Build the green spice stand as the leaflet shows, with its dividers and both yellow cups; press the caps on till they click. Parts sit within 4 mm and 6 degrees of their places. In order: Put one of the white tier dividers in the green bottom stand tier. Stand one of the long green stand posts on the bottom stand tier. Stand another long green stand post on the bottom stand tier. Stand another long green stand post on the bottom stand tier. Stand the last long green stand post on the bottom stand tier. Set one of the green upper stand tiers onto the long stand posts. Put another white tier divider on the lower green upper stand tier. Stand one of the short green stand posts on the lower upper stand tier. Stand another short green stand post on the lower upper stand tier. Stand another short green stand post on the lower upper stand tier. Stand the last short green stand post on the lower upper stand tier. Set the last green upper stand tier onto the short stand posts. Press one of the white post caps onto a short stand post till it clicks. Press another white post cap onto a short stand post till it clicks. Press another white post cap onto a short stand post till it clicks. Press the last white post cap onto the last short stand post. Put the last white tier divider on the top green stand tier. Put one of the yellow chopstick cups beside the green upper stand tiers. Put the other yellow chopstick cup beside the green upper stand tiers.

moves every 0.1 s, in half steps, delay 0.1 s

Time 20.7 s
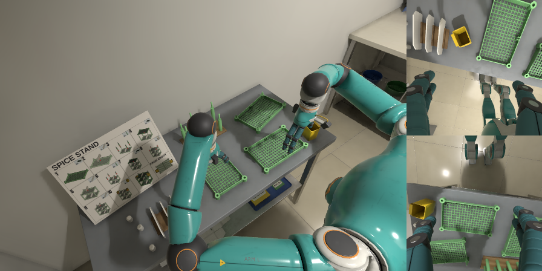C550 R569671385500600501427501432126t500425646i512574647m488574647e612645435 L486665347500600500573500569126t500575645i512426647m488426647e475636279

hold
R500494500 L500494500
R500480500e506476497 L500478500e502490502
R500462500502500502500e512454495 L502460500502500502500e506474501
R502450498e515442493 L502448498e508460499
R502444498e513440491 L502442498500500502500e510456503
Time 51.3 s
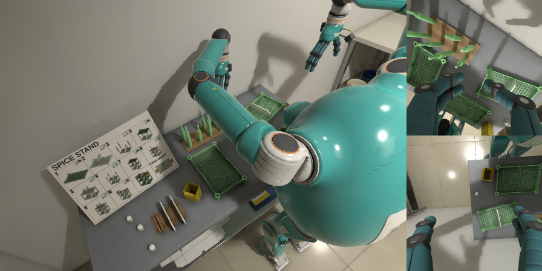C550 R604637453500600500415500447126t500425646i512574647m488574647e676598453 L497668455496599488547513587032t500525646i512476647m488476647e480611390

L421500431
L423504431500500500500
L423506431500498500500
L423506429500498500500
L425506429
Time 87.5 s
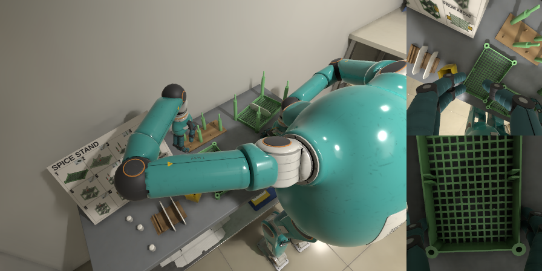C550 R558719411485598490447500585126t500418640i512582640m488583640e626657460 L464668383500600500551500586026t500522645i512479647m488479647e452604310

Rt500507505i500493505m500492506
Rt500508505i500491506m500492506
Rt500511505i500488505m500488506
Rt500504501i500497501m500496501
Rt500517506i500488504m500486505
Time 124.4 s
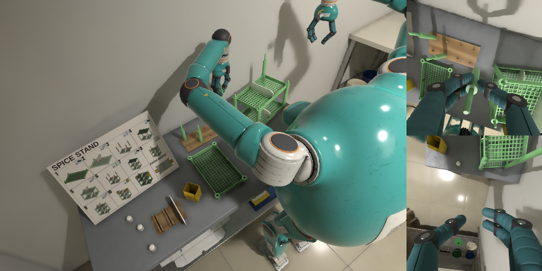C550 R613638494500600500429500570026t500478645i512521646m488521646e673598455 L501663455492599492568511572006t500513645i512492646m488488646e480612389

L572464535e562458536
Re502494498 L549488528e547484526
L524512518
L507512507
L502506502
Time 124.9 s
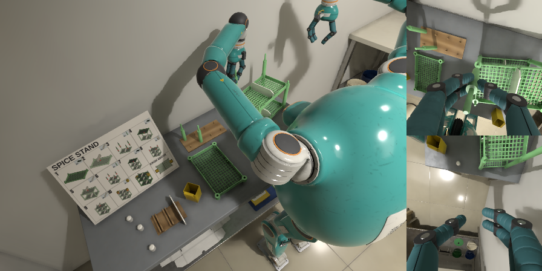C550 R613638494500600500429500570026t500478645i512521646m488521646e673597454 L517656462493599492570511571006t500513645i512492646m488488646e493605397

Lt500481490m500520491
hold
hold
L496504500
L494508503
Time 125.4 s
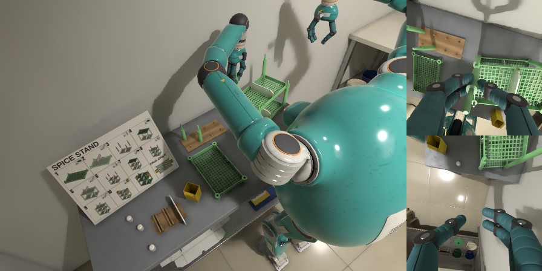C550 R613638494500600500429500570026t500478645i512521646m488521646e673597454 L517657462493599492570511571006t500513645i512492646m488488646e494606398

L494510505
L496510504
L498512502500500502500
L500512500
L500512500
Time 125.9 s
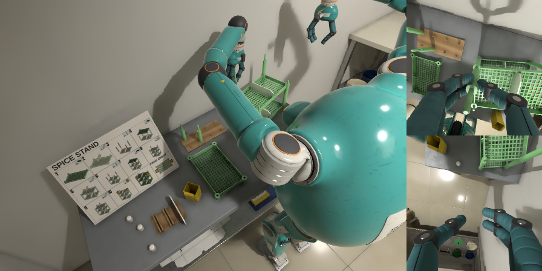C550 R613638494500600500429500570026t500478645i512521646m488521646e673597454 L516660463492599492570511571006t500513645i512492646m488488646e494607398

L500512500
L500512500
L500510500
L500510500
L500510500
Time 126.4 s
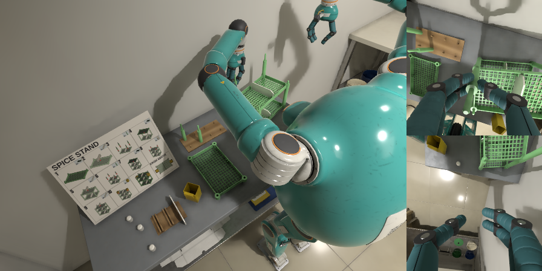C550 R613638494500600500429500570026t500478645i512521646m488521646e673597454 L516663463492599492570511571006t500513645i512492646m488488646e493609398

L500510500
L498512500
L498512500
hold
hold
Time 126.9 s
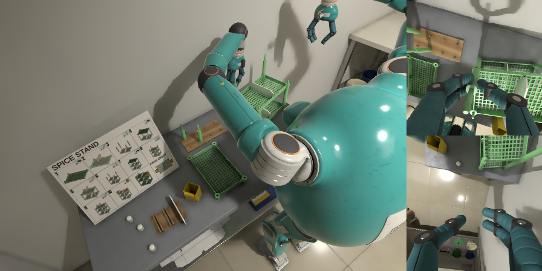C550 R613638494500600500429500570026t500478645i512521646m488521646e673597454 L515666463492599492570511571005t500513645i512492646m488488646e493611398

Lt500481491i500512494m500521490
hold
Lt500485494i500509496m500516493
Lt500495498i500503499m500506498
Lt500501500i500499500m500499500
Lt500502499i500498500m500498500
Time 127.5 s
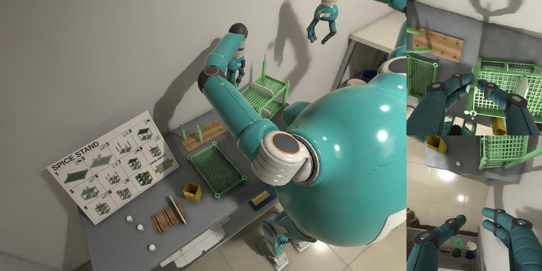C550 R613638494500600500429500570026t500478645i512521646m488521646e673597454 L516666463492599492570511571007t500514645i512491646m488487647e493610398

Lt500499500i500500499m500500499
Lt500500499i500499500m500499500
Lt500505500i500492500m500494500
Lt500509500i500487500m500492500
hold
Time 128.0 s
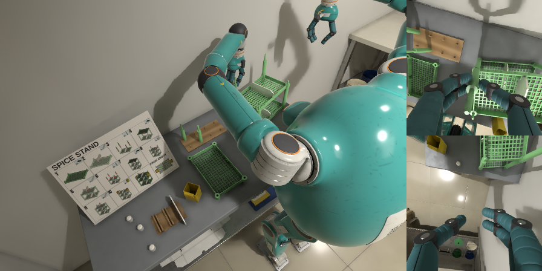C550 R613638494500600500429500570026t500478645i512521646m488521646e673597454 L515666463492599492570511571016t500518645i512487646m488483647e493611398

Lt500503501i500494501m500497500
Li500499501
Lm500501500
Lt500499500
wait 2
R508492499 L500486500
R520482496 L500466500
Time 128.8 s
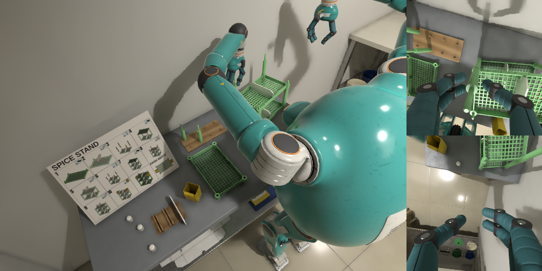C550 R613638494500600500429500570026t500478645i512521646m488521646e673597454 L515666463492599492570511571026t500522646i512479647m488479646e493610398

R543468490 L500440500
R565462486 L500424500500502500500t500503500i500497500m500497500
R577458485 L498420500502514500500
R573462485 L494430499504528498500
R551482489 L483452490504534498500
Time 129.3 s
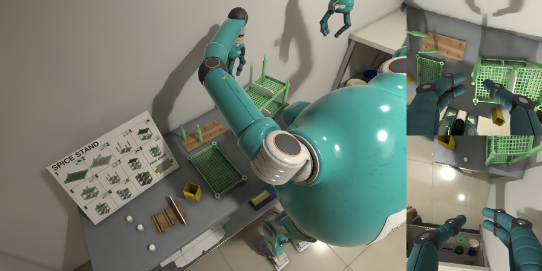C550 R626629491500600500429500570026t500478645i512521646m488521646e681594447 L515650463492599493573511568029t500524646i512477647m488477646e495602397

R528502493 L470474481504536498500
R510508497 L461492472502536498500
R502502500 L454502464504538498500
L450514458504538498500
L448522455504536500500
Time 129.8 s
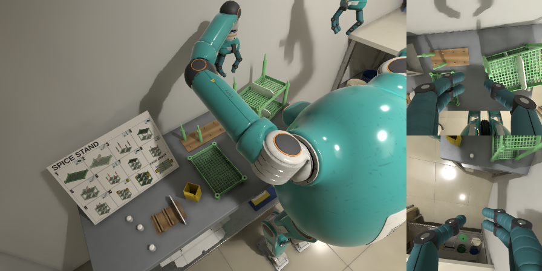C550 R634628489500600500429500570026t500478645i512521646m488521646e686593442 L505643456493600500593507536032t500525646i512476647m488476646e479600387

L445530453504536500500
L441538451504538500500
L439546447502538500500
L441550447502536502500
L441556449504536502500
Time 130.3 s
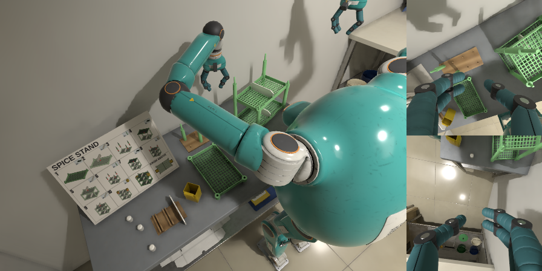C550 R634628489500600500429500570026t500478645i512521646m488521646e686593442 L491652444494600506600506505032t500525646i512476647m488476646e465605373

L441562449504536502500
L441568451504536502500
L446572455504538502500
L452576462504536504500
L459576472504532504500
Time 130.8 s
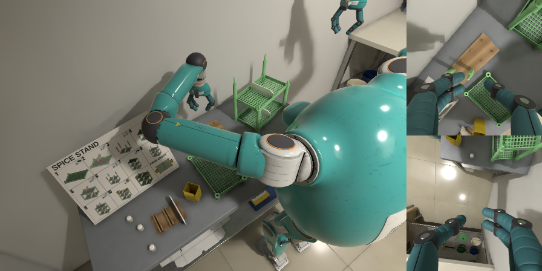C550 R633628489500600500429500570026t500478645i512521646m488521646e686593442 L474672430495599512594509467032t500525646i512476647m488476646e453616350

L474560482502522502500
L489540493502512502500
L496520498
hold
hold
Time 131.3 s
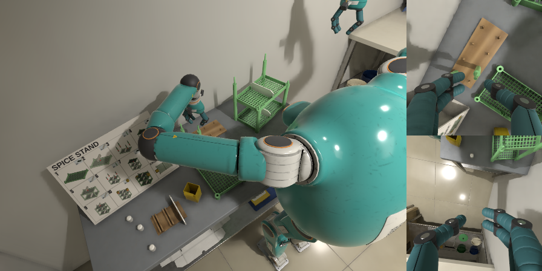C550 R634628489500600500429500570026t500478645i512521646m488521646e686593442 L469684427495599515588512454032t500525646i512476647m488476646e451620346

hold
L502512502498500500500
L504528504
L502544502
L500552500
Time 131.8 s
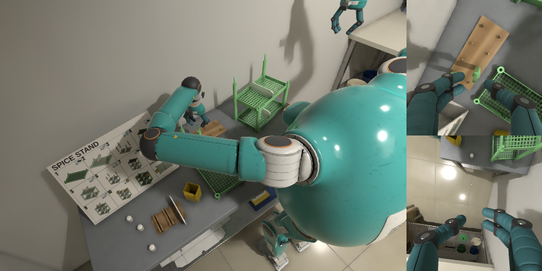C550 R634628489500600500429500570026t500478645i512521646m488521646e686593442 L469689427495599514588511454032t500525646i512476647m488476646e452623347

L502554500
L500550502t500495500i500505500m500504500
L500542500m500505500
L500532500t500494500i500505500
L500518500t500494500i500506500m500505500
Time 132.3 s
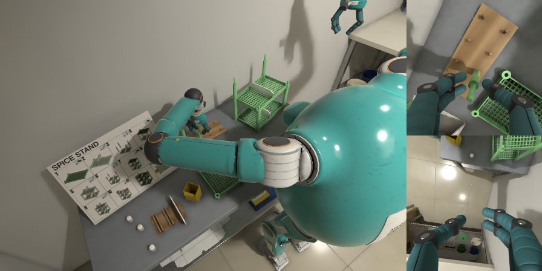C550 R633628489500600500429500570026t500478645i512521646m488521646e686593442 L470702427495599514588511454023t500520646i512481647m488480646e453629348

Lt500494500i500506500m500505500
Lt500494500i500506500m500505500
Lt500494500i500506500m500505500
Lt500494500i500506500m500505500
Lt500500499i500506500m500500499
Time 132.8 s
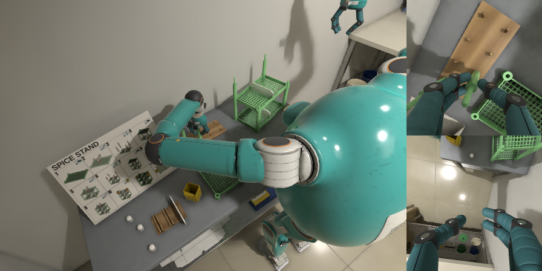C550 R634628489500600500429500570026t500478645i512521646m488521646e686593442 L470702427495599514588511454010t500514646i512487647m488485647e453630348

Lt500488494i500509496m500509496
Lt500477487i500516491m500518492
Lt500475486i500517491m500519492
Lt500479489i500513493m500518493
L500496500i500512494
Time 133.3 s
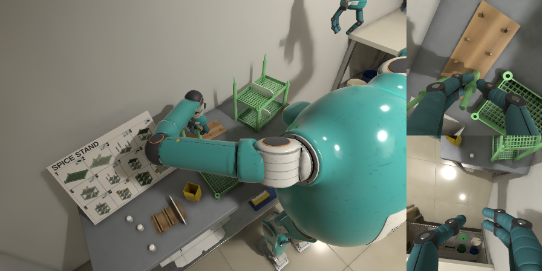C550 R633628489500600500429500570026t500478645i512521646m488521646e686593442 L470702427495599514588511454005t500511644i512492646m488486646e453630348

L500486500t500480490
L502472502
L510456503500502500500
L522444504
L547438508498506500500
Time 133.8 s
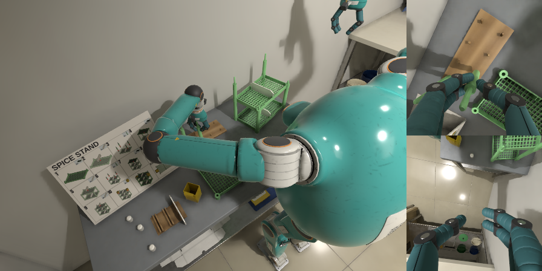C550 R633628489500600500429500570026t500478645i512521646m488521646e686593442 L472693428495599514588511453005t500511644i512492646m488486646e452625348

L570436514498510500500
L582440518498514500500
L586442520498516500500
L589446524500516500500e523472556
L589446526500518500500m500519492
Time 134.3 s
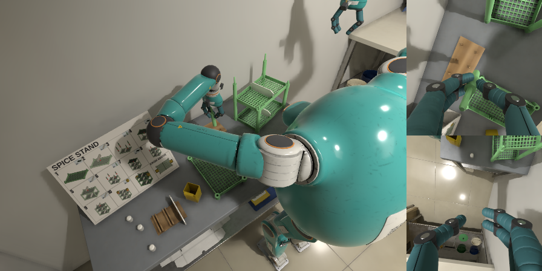C550 R633628489500600500429500570026t500478645i512521646m488521646e686593442 L494677433496599514581511442005t500511644i512492646m488485646e457618361

L587450528498518500500
L589452532498520500500
L590454536500522500500
L588456538500524500500
L588460540500524500500
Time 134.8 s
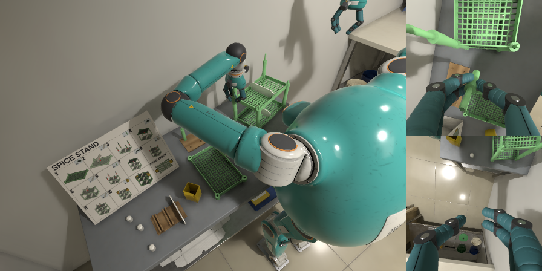C550 R633628489500600500429500570026t500478645i512521646m488521646e686593442 L516665440498599514569511429005t500511644i512492646m488485646e466613375

L588464544500526500500
L589466548500528500500
L587470550500528500500
L587474554502532500500
L586480556502532500500
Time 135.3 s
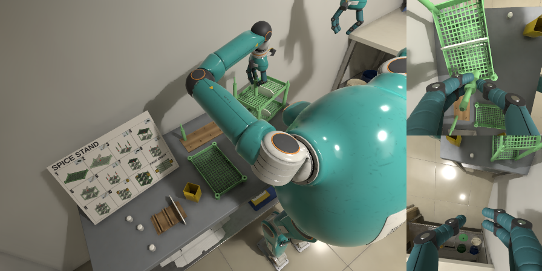C550 R634628489500600500429500570026t500478645i512521646m488521646e686593442 L543655455502599513545511412005t500511644i512492646m488486646e489607395

L586486560502534500500
L586492562502534502500t500478488i500514493m500522490
L588500560504534502500t500475486i500516492m500524488
L588506558504534500500t500473484i500519491m500526487
L581516555504532500500
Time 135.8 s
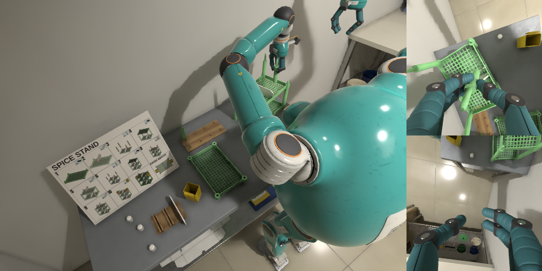C550 R634628489500600500429500570026t500478645i512521646m488521646e686593442 L567653471505599513515512402004t500510644i512492645m488486646e518605405

L575524547504528500500
L553526531504518500500i500517491
L528524515502508500500
L509514505t500475486i500515492m500525488
L502506502502500500500t500481490i500511495m500520491
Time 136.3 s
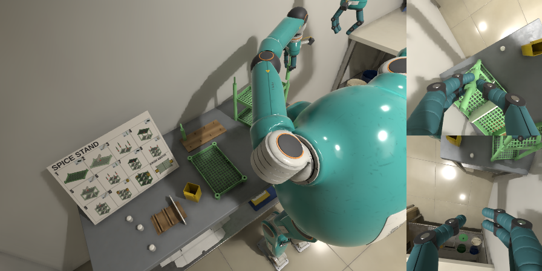C550 R634628489500600500429500570026t500478645i512521646m488521646e686593442 L580659478507599513500513401004t500510644i512493645m488486646e536608406

Lt500481491i500510495
hold
Li500511495
L502502500500500502500
L508504499502500504500
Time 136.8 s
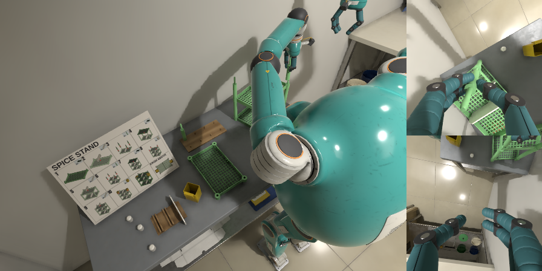C550 R633628489500600500429500570026t500478645i512521646m488521646e686593442 L580659478507599514500514401005t500511645i512492646m488486646e536608406

L512504499503500506500
L508506499
L504510500
L500512500
L500512500
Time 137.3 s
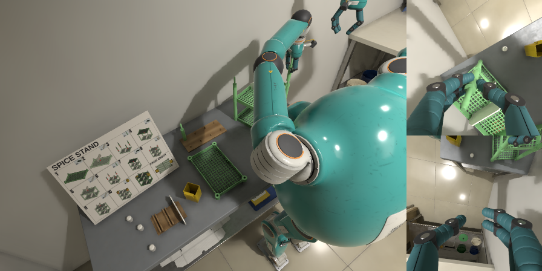C550 R634628489500600500429500570026t500478645i512521646m488521646e686593442 L581662478504599515500515401005t500511645i512492646m488486646e538609406

L500510500
L500510500
L500512500
L500512500
L500510500
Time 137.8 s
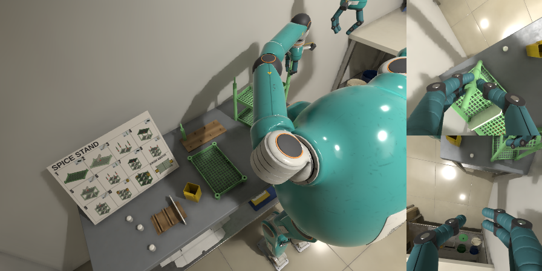C550 R633628489500600500429500570026t500478645i512521646m488521646e686593442 L581665478504599515500515401005t500511645i512492646m488486646e537611407

L500510500
L500510500
hold
Lt500478488i500513494m500523489
Lt500475486i500515493m500525488
Lt500473484i500517491m500527486
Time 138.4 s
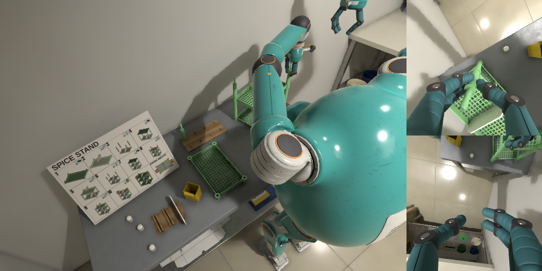C550 R633628489500600500429500570026t500478645i512521646m488521646e686593442 L581666478504599515500515401004t500510645i512492646m488486646e537611407

Lt500484492i500510495m500516493
L500500500500500502500t500499500i500501500m500502500
Lt500502500i500499500m500499500
L498500500t500503500i500497500m500498500
Lt500500499i500499500m500500499
Lt500501500i500498500m500499500
